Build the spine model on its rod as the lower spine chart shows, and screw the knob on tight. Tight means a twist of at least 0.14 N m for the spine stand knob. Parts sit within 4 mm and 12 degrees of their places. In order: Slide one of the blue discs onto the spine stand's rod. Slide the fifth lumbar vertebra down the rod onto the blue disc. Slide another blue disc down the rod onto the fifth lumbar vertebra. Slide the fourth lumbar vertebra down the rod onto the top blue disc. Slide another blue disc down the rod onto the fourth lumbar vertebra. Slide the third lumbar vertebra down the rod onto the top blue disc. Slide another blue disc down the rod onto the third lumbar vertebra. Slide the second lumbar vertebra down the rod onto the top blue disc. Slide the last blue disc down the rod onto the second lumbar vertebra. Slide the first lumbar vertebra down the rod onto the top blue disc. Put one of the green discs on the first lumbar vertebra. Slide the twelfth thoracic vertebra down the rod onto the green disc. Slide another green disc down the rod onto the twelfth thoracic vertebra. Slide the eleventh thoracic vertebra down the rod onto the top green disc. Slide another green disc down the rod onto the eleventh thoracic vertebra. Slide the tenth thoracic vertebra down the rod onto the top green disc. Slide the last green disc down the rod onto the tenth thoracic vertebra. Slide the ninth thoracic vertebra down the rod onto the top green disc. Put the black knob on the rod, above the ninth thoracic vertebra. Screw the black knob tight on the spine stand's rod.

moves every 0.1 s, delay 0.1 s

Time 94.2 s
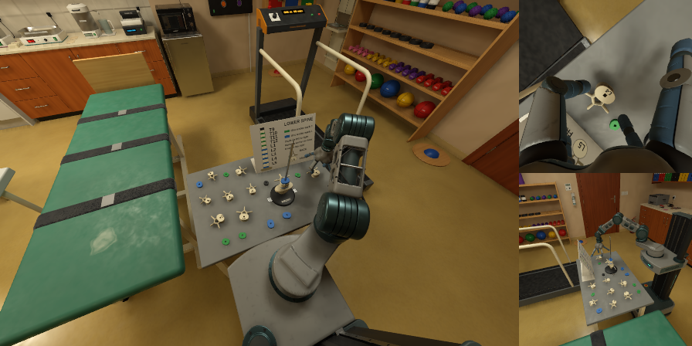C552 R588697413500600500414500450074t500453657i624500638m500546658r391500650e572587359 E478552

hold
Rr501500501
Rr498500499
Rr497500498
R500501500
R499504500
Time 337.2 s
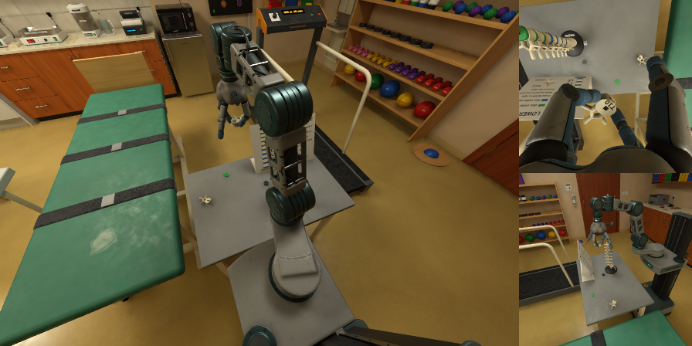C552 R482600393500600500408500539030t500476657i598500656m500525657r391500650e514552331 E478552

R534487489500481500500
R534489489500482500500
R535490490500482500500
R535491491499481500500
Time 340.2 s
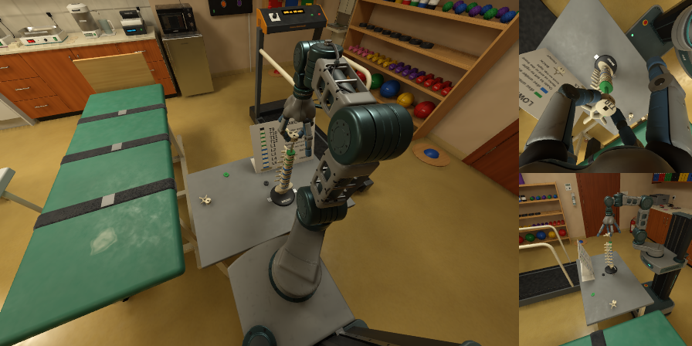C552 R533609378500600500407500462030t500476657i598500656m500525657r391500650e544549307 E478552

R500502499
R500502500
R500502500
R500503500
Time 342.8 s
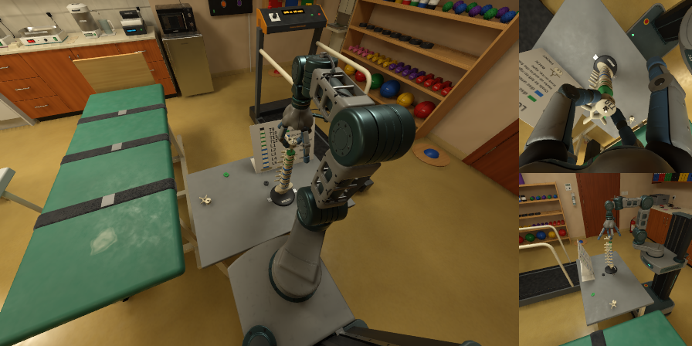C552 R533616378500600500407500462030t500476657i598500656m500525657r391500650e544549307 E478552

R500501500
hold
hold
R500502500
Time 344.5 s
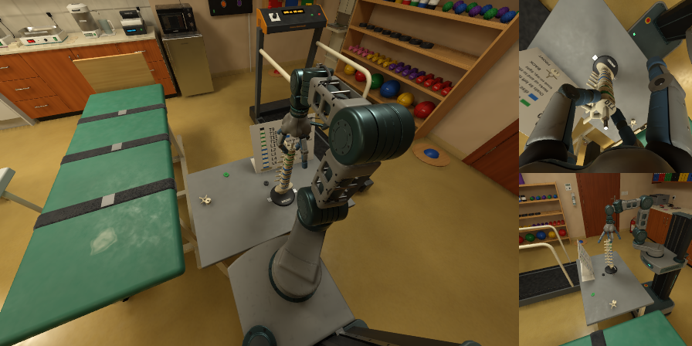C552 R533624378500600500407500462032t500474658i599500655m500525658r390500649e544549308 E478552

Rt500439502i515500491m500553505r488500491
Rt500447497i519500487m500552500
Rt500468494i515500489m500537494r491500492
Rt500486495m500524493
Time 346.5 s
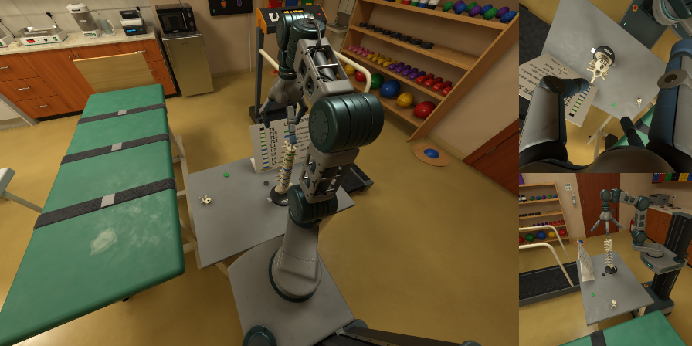C552 R517596385500600500400500491079t500453657i624500638m500550658r376500638e534549319 E478552

R467513515500519500500t500512473m500489479
R468515515501519500500t500510482m500488475
R468516514501518500500t500504491m500491482
R469516513500518500500t500502497m500496489
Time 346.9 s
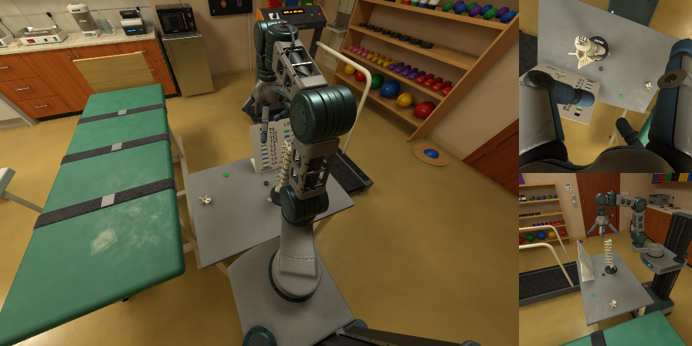C552 R504602392500600500402500519048t500468629i624500638m500534634r376500638e526550326 E478552

R469517513500519500500t500501499m500498496
R470518513501519500500m500499499e484504515
R471518512501519500500e485505515
R472519512501519500500
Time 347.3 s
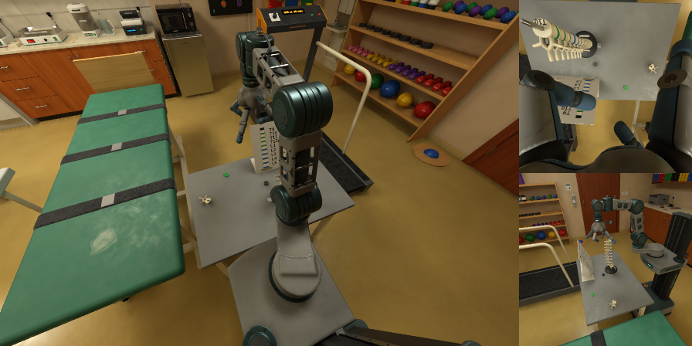C552 R491610397500600500411501545043t500469628i624500638m500531627r376500638e518552333 E478552

R471520512501518501500
R472522512500518501500
R475523511500519500500
R475524511501519500500
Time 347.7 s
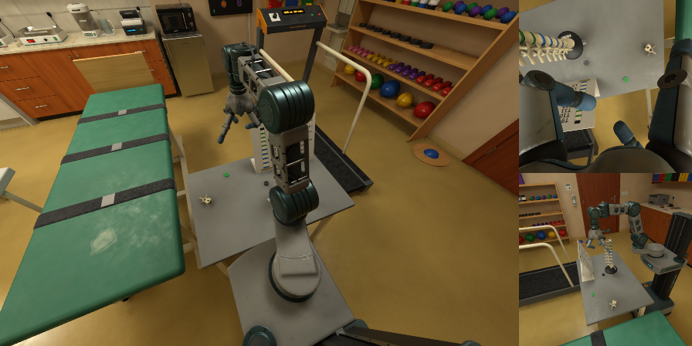C552 R479618402500600499426501568043t500469628i624500638m500531627r376500638e510555339 E478552

R475525509501518500500
R478526509501518501500
R480529509500519501500
R480530509500519501500
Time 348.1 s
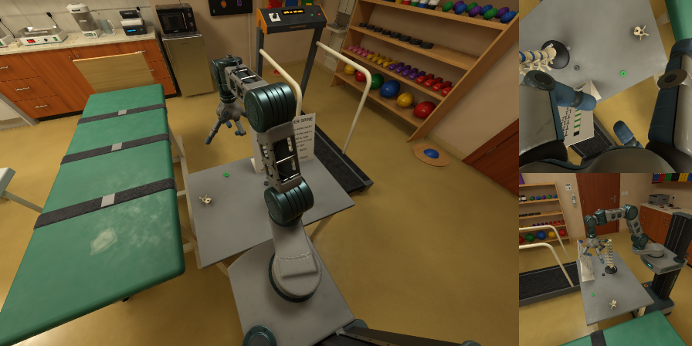C552 R468631407500600499451501587043t500469628i624500638m500531627r376500638e503559345 E478552

R481532509501518500500
R483532508501518500500
R485532506501519500500
R486532506501519501500
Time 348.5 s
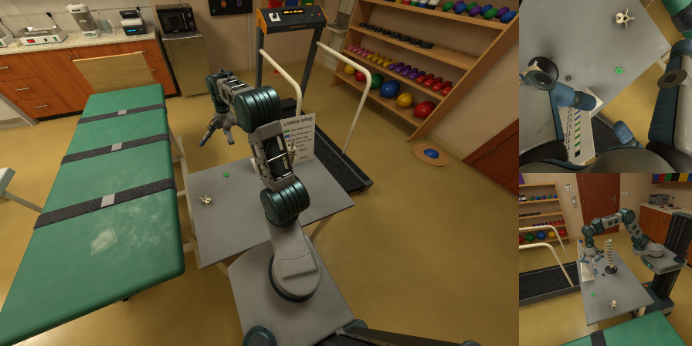C552 R462643410501600500473501596043t500469628i624500638m500531627r376500638e496564350 E478552

R487533505500518501500
R488534506500518500500
R488535505501519500500
R488536504501519500500
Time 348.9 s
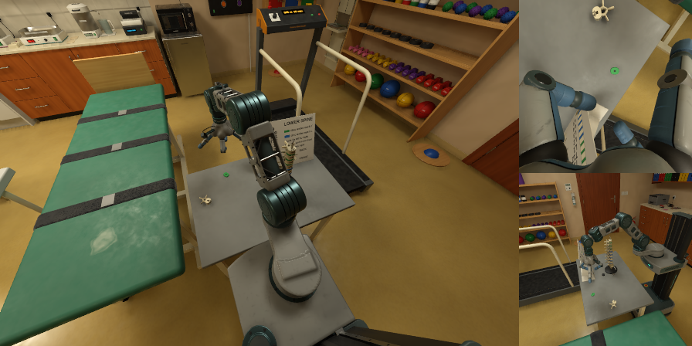C552 R456657413501600499500501600043t500469628i624500638m500531627r376500638e490570354 E478552

R490535503501519501500
R492535504501518501500
R494535503500518500500
R494536503500519500500
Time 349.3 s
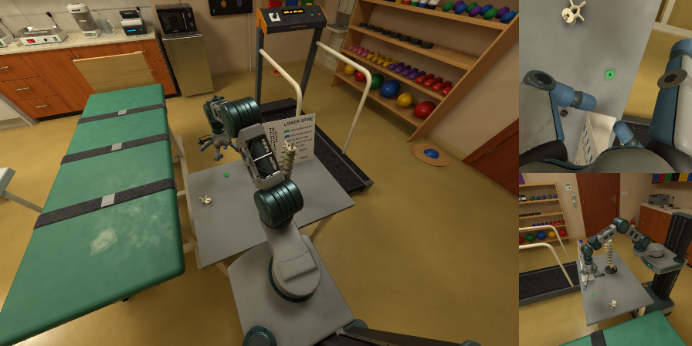C552 R452672414500600500528500596043t500469628i624500638m500531627r376500638e485577359 E478552

R495537503501519500500
R495537502501518501500
R496537501501517501500
R497537501500516500500
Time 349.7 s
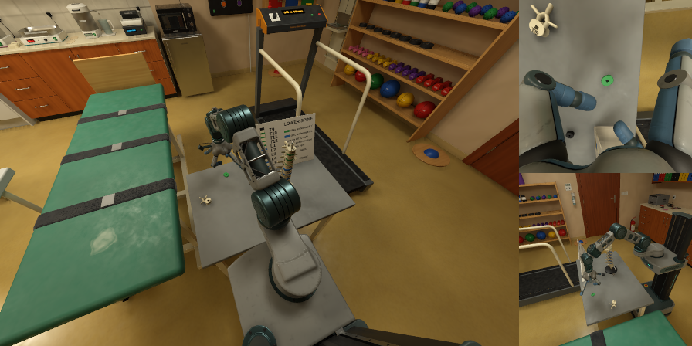C552 R450688415500600500553500585043t500469628i624500638m500531627r376500638e481586363 E478552

R498536500500510500500
R500535500
R500530500
R500524501
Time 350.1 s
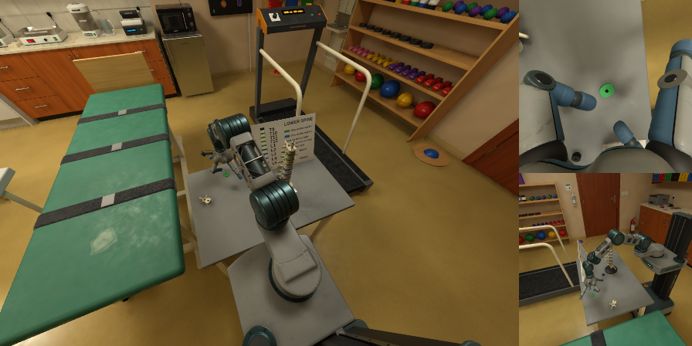C552 R449704415500600499563500578043t500469628i624500638m500531627r376500638e478595366 E478552

R500516500
R500509500
R500504500
hold
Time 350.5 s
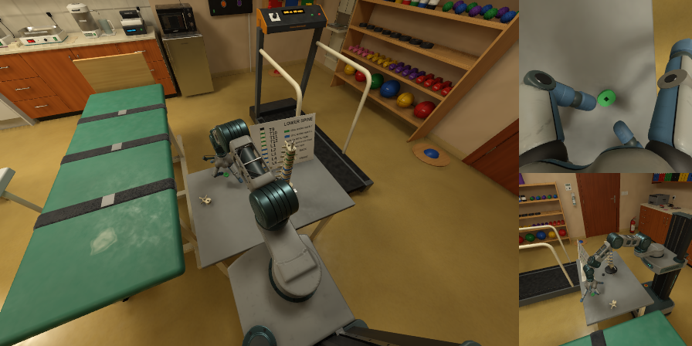C552 R449709416500600500563500578043t500469628i624500638m500531627r376500638e477598367 E478552

R500500500
hold
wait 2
R500502500
R500505501
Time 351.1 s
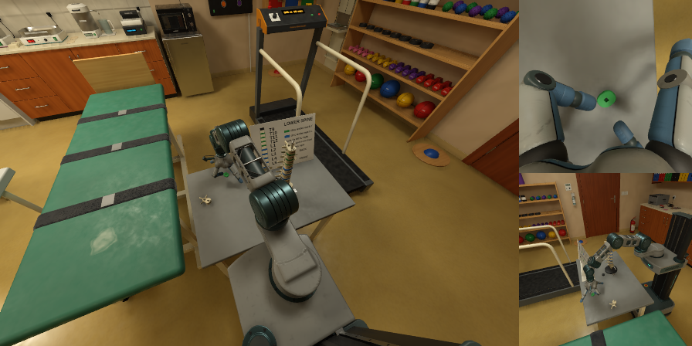C552 R449710416500600500563500578043t500469628i624500638m500531627r376500638e477599367 E478552

R499509501500499500500
R499511501
R499511500501499500500
R500511500
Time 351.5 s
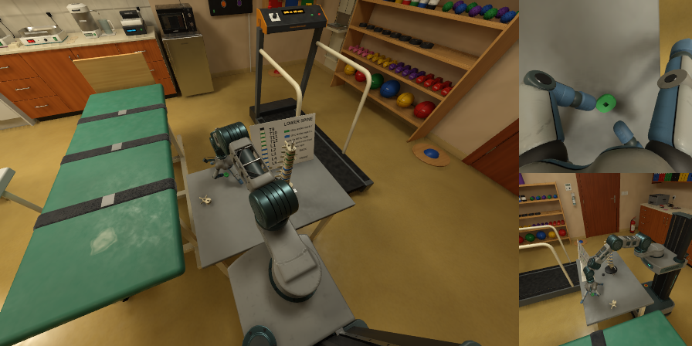C552 R449714416500600500562500579043t500469628i624500638m500531627r376500638e477602368 E478552

R500508500500499500500
R500505501
R500503501
R500504499
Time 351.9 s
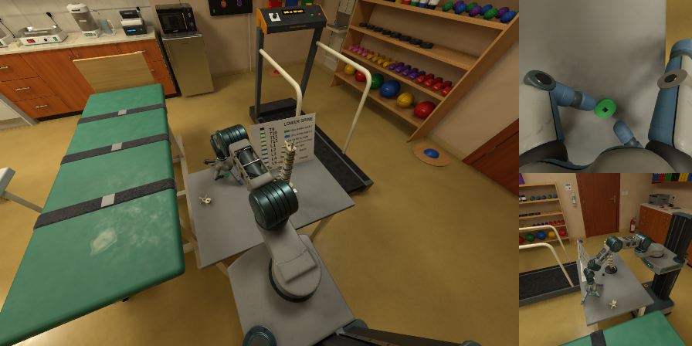C552 R449716416500600500561500579043t500469628i624500638m500531627r376500638e476605368 E478552

R500504500
R500504500
R501505500
R501505500
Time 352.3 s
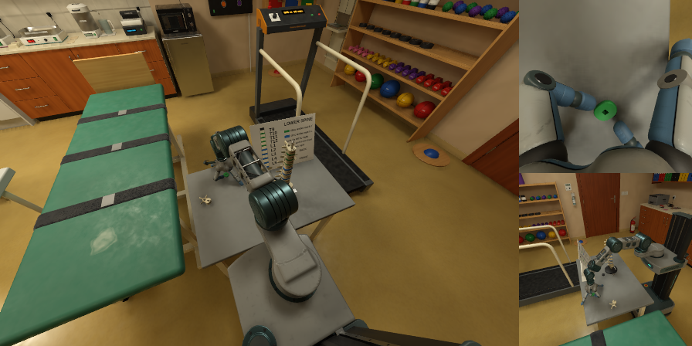C552 R449717416501600500561500579043t500469628i624500638m500531627r375500637e476606368 E478552

hold
Ri501500499
hold
Ri501500499r502500502
Ri499500501
hold
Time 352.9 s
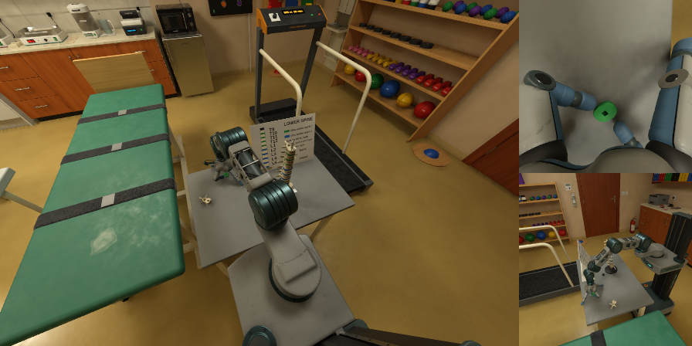C552 R449718416502600499561500579043t500469628i625500637m500531627r374500637e476607368 E478552

Rr503500502
Rt500505500m500495500r502500502
hold
Rt500505500m500495500r502500502
Rt500505500m500495500
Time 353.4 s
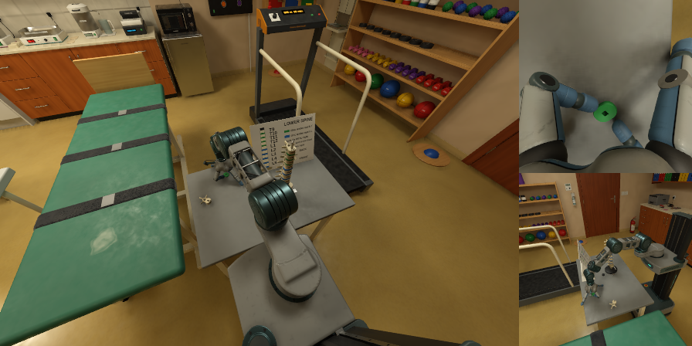C552 R449718416501600499561500579032t500475628i625500637m500526627r374500636e476607368 E478552

Rt500505500m500495500
Rt500505500m500495500
Rt500505500m500495500
Rt500501500m500499500
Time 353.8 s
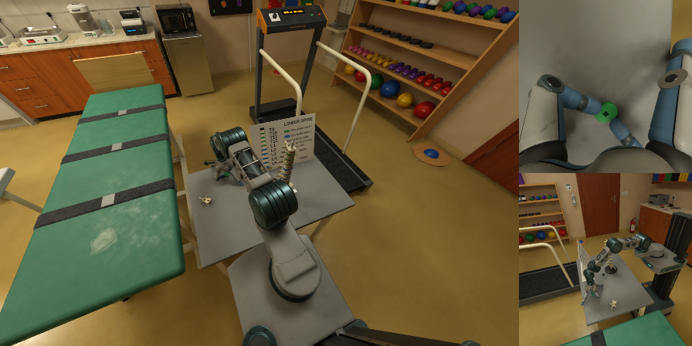C552 R449718416501600499561500579023t500480628i625500637m500521628r374500636e476607368 E478552

Rt500501498i498500502m500498498r503500503
Rt500502497i495500505m500497496r506500506
Rt500502498i493500506m500497497r507500507
Ri493500506
Ri493500506r507500507
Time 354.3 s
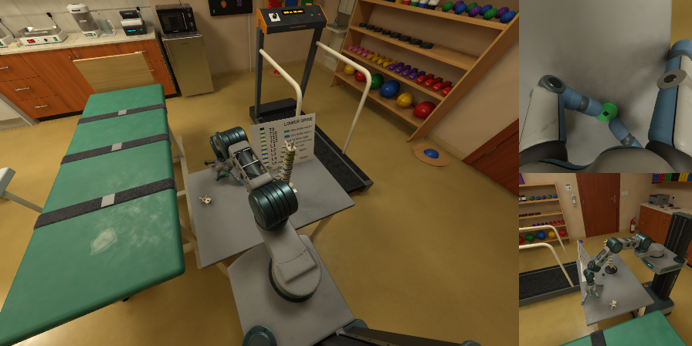C552 R449718416501600499561500579021t500481627i623500639m500520626r375500637e476607368 E478552

hold
hold
hold
R501501499
R501499499
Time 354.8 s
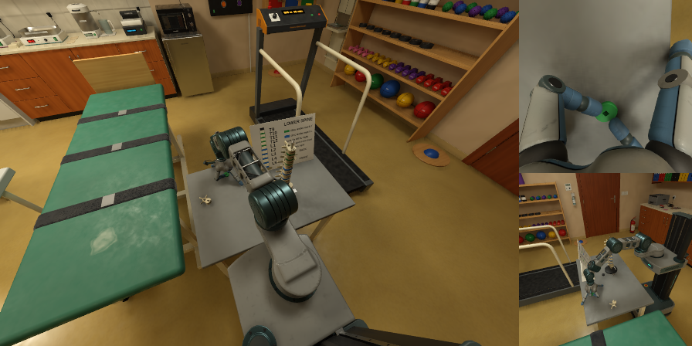C552 R449717416501600499561500579021t500481627i623500639m500520626r376500638e476606368 E478552

R501496499r507500507
R500493500m500498499r508500506
R500491500i493500506r508500506
R500490500i493500505r507500505
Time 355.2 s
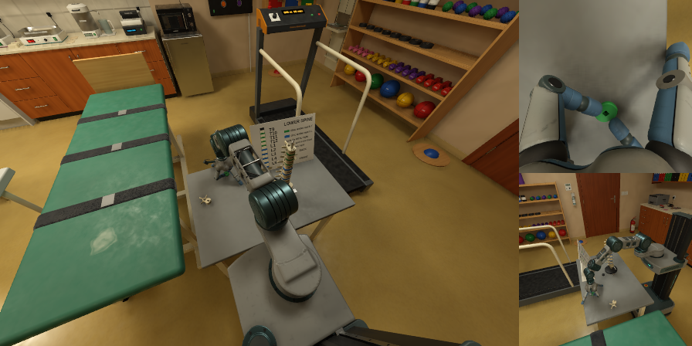C552 R449715416500600500561500579021t500481627i618500644m500520626r384500645e476603368 E478552

R500490501i493500505r507500505
R500490501i494500504r507500505
R500490501i493500505r507500505
R500490501i493500504r507500504
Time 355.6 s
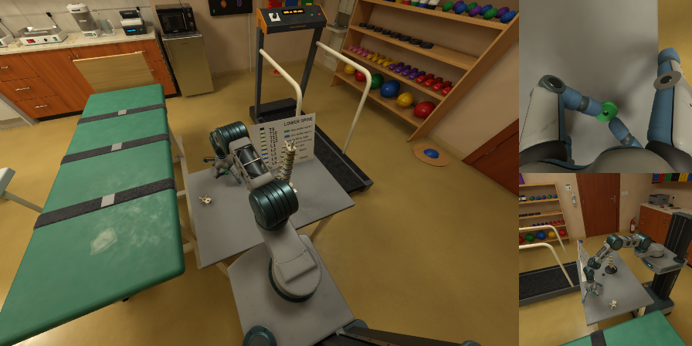C552 R449710416500600500561500579021t500481627i610500649m500520626r392500650e477600367 E478552

Rr504500502
R500498500
Ri496500502r503500501
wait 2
R500495500
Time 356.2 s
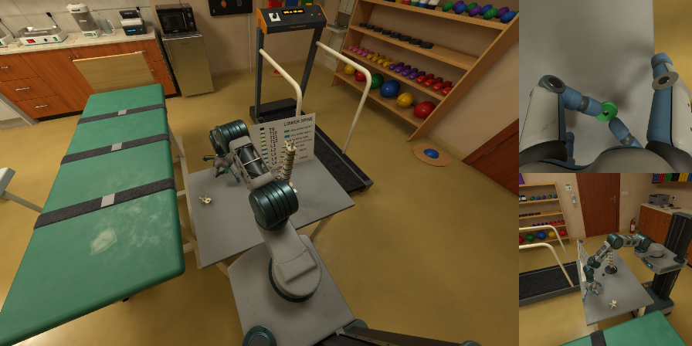C552 R449709416500600500561500579021t500481627i603500653m500520626r398500653e477599367 E478552

R500489500
R500481500
R500473500
R501463500
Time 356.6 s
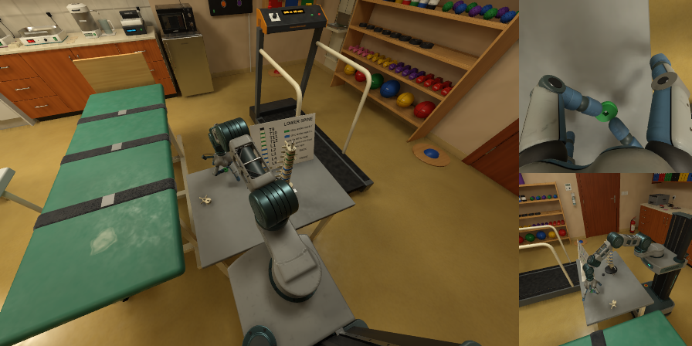C552 R449703416500600500561500579021t500481627i602500654m500520626r398500653e478593366 E478552

R502456498
R502451498
R502450497
R503449497
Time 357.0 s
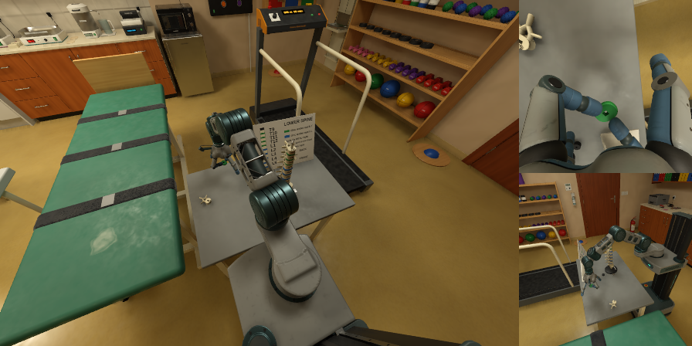C552 R450685416500600501561500579021t500481627i602500654m500520626r398500653e481581361 E478552

R505449496
R508448496499496500500
R509447495499492500500
R511447494499489499500
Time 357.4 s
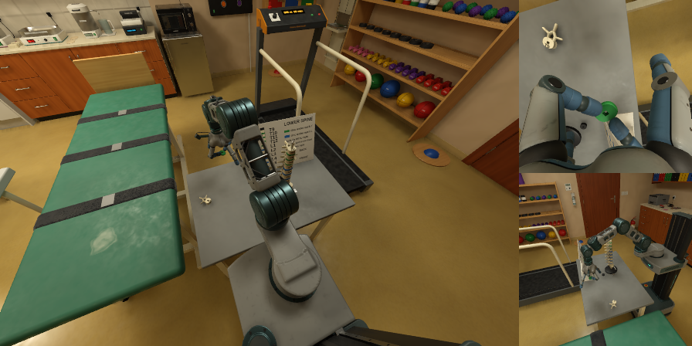C552 R452663414499600500558500581021t500481627i602500654m500520626r398500653e486570354 E478552

R512447493500487499500
R514449493500486500500
R516450492499485500500e519485488
R519452490499485499500e519487488
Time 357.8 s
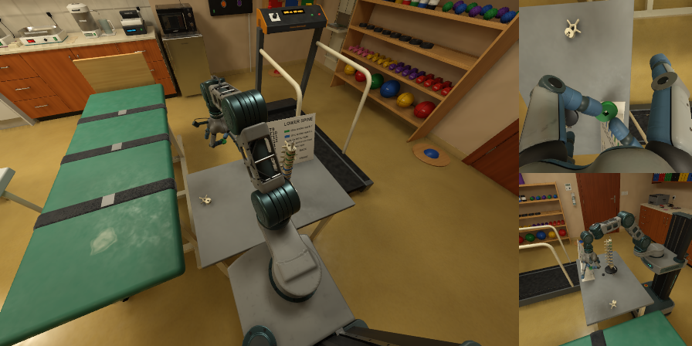C552 R457641411499600501542499591021t500481627i602500654m500520626r398500653e493562348 E478552

R522454489499485499500
R526456487499486500500
R529458486499486500500
R534462483499486499500
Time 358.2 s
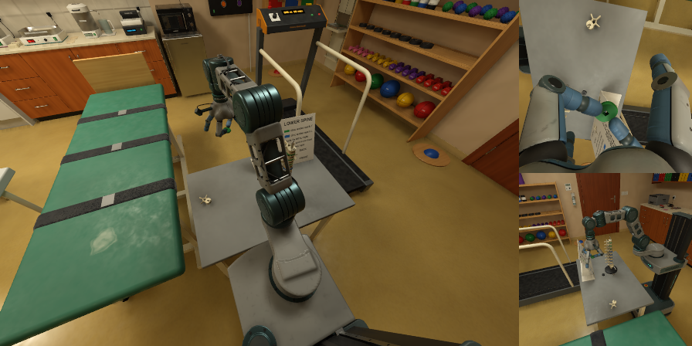C552 R467622406499600501522500598021t500481627i602500654m500520626r398500653e502556340 E478552

R537466481499485499500
R539469480499485499500
R542472480500485500500
R544477481500486500500
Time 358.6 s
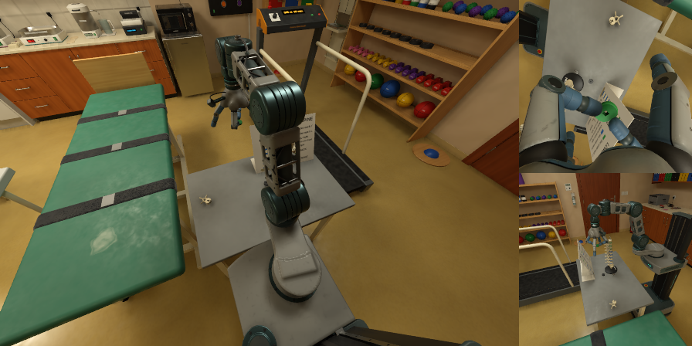C552 R482608398500600501501499600021t500481627i602500654m500520626r398500653e513552330 E478552

R546481481499486500500
R547485482498485499500
R548487482499485499500
R550491482499486500500
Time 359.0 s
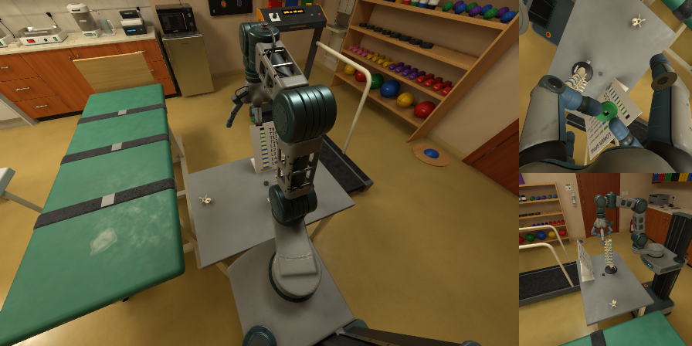C552 R501600389500600500479500598021t500481627i602500654m500520626r398500653e524550320 E478552

R550496482499486500500
R550503484499488499500
R548509485500492499500
R540519488500496500500
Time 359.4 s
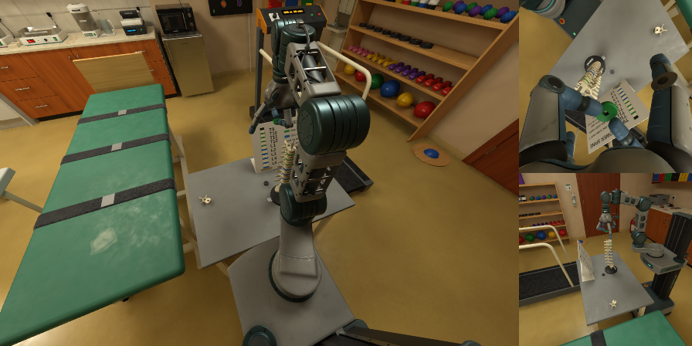C552 R522600382500600500462500592021t500481627i602500654m500520626r398500653e534549311 E478552

R530526491
R517528496
R509525498
R503518498
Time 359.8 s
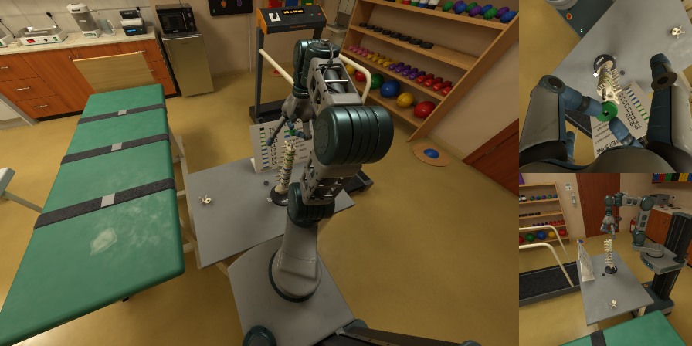C552 R533610379500600500459500591021t500481627i602500654m500520626r398500653e537550307 E478552

R501511499
hold
R500501500
hold
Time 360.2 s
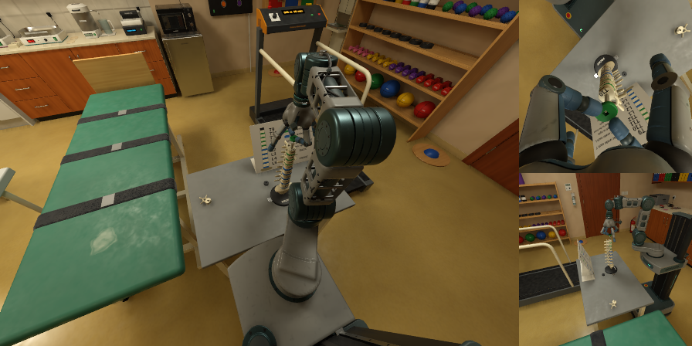C552 R534614378500600500460500592021t500481627i602500654m500520626r398500653e537550306 E478552

hold
hold
R498500500500499500500
R497500499500498500500
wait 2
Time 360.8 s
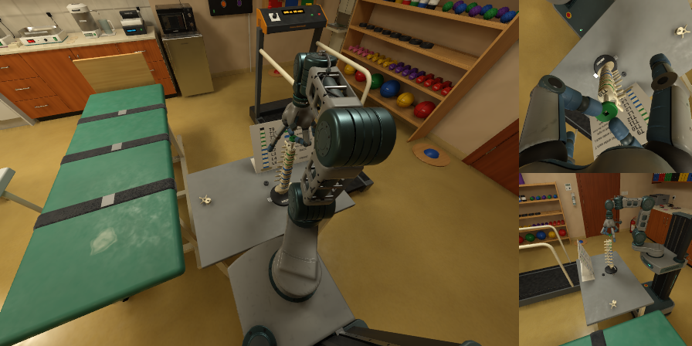C552 R533614378500600500458500591021t500481627i602500654m500520626r398500653e537550306 E478552

R500501500
R500502500
R500502500
R500502500
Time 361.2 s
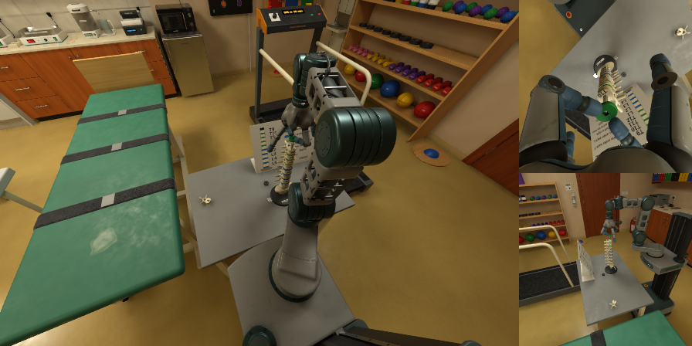C552 R533615378500600500458500591021t500481627i602500654m500520626r398500653e537550306 E478552

R500502500
R500503500
hold
R500502500
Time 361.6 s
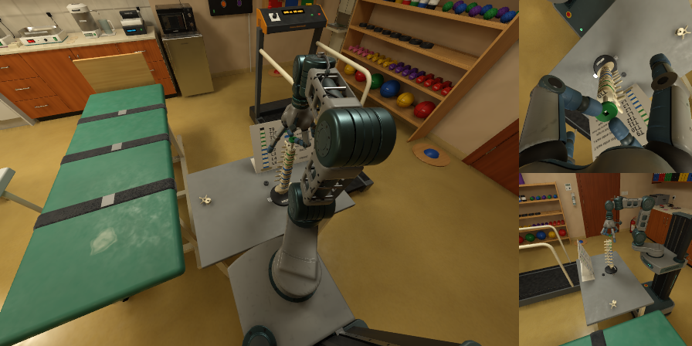C552 R533616378500600500458500591021t500481627i602500654m500520626r398500653e537550306 E478552

R500502500
R500502500
R500502500
R500502500
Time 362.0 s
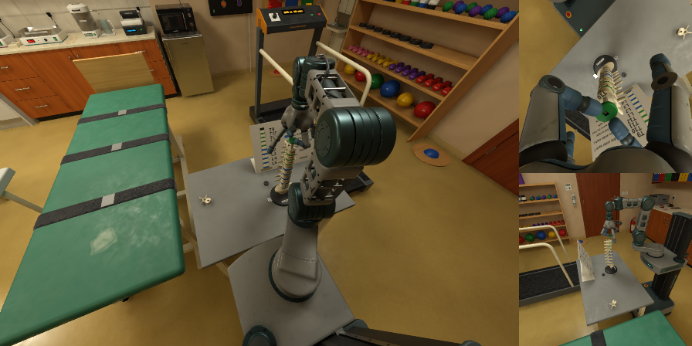C552 R533617378500600500458500591021t500481627i602500654m500520626r398500653e537550306 E478552

R500502500
hold
R500501500
hold
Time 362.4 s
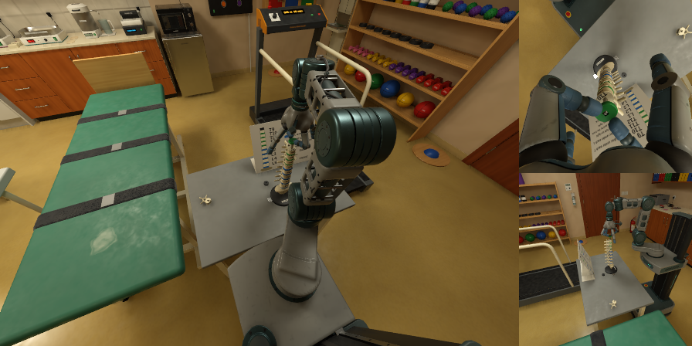C552 R533618378500600500458500591021t500481627i602500654m500520626r398500653e537550306 E478552

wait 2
R500501500
R500502500
R500503500
hold
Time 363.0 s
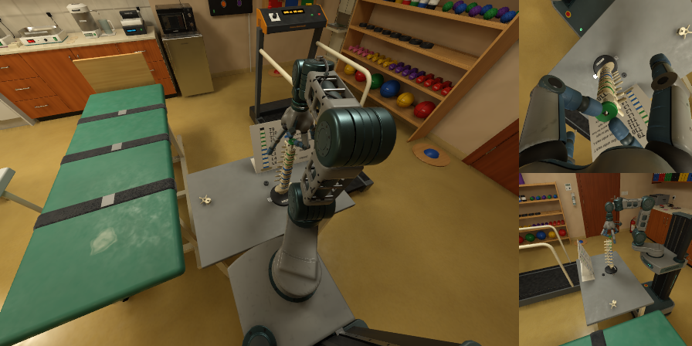C552 R533618378500600500458500591021t500481627i602500654m500520626r398500653e537550306 E478552

R500502500
R500502500
R500502500
R500502500
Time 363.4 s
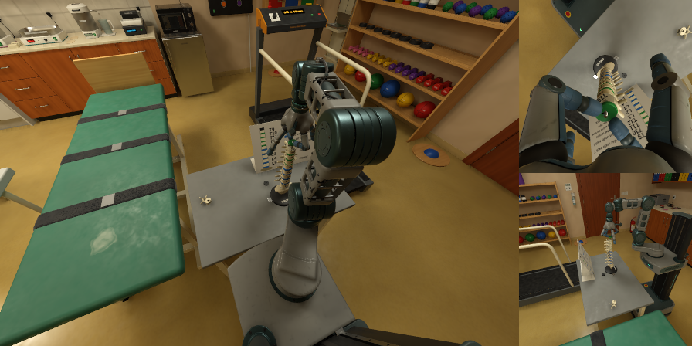C552 R533619378500600500458500591021t500481627i602500654m500520626r398500653e537550306 E478552

R500503500
R500503500
R500503500
R499503500
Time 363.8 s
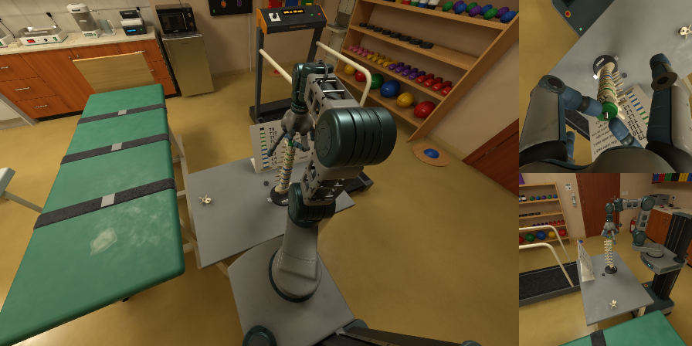C552 R533621378500600500458500591021t500481627i602500654m500520626r398500653e537550306 E478552

hold
R499502501
hold
R500502500t500502499
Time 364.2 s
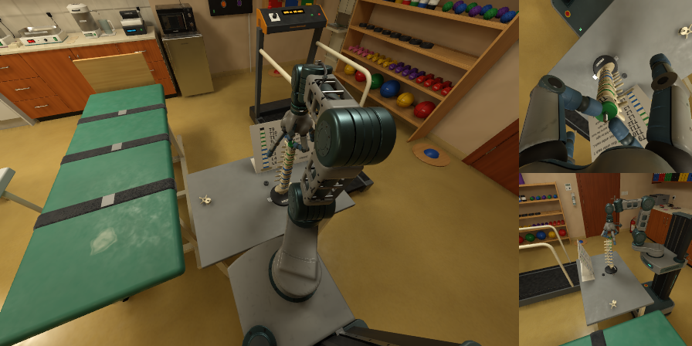C552 R532621378500600500458500591021t500480627i602500654m500520626r398500653e537550306 E478552

R500502500
R500502500
R500502500
R500503500
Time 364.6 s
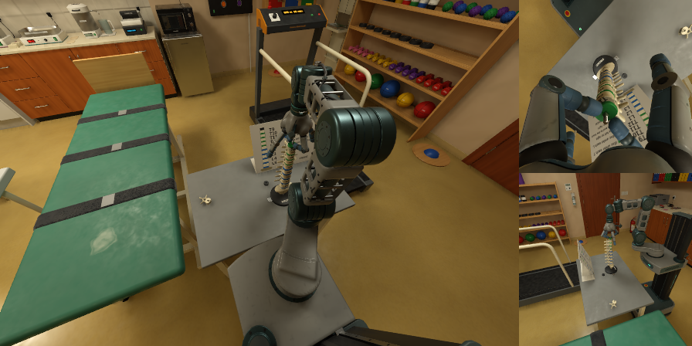C552 R533622378500600500458500591021t500481627i602500654m500520626r398500653e537550306 E478552

R500503500m500498499
hold
R499502500
R499503500
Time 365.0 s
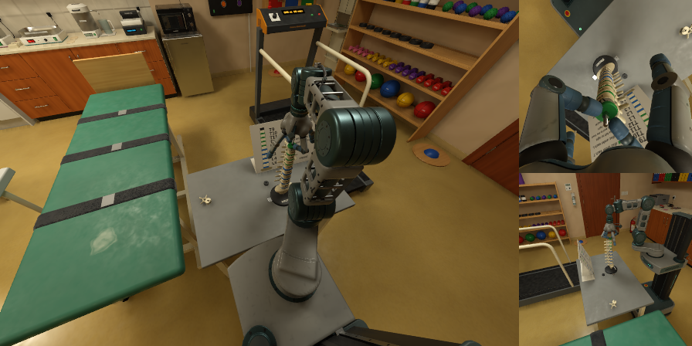C552 R532623378500600500458500591021t500481627i602500654m500520627r398500653e537550306 E478552

R500503500
R500502500
hold
hold
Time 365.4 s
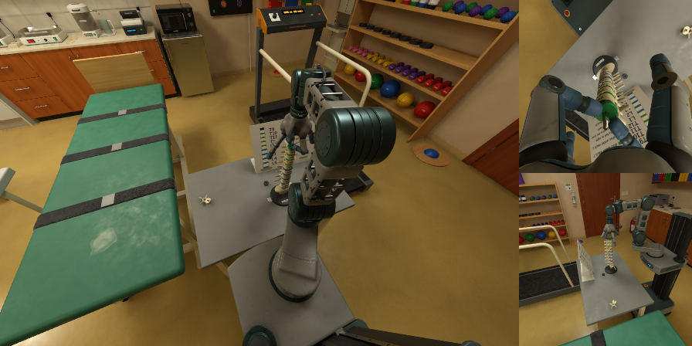C552 R533624378500600500458500591021t500481627i602500654m500520627r398500653e537550306 E478552

hold
Rt500501499m500499499
Rt500499500m500500499
Rt500498500m500502500
Rt500495500m500505500
Rt500488501i507500496m500512501r493500496
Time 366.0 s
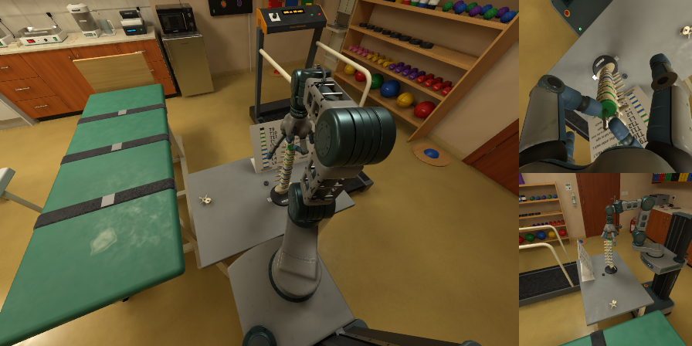C552 R533624378500600500458500591024t500479627i602500654m500522627r398500653e537550306 E478552

Rt500488502i513500492m500512501r488500493
Ri514500491r487500492
Ri513500490r488500492
Rt500499500i511500492r490500493
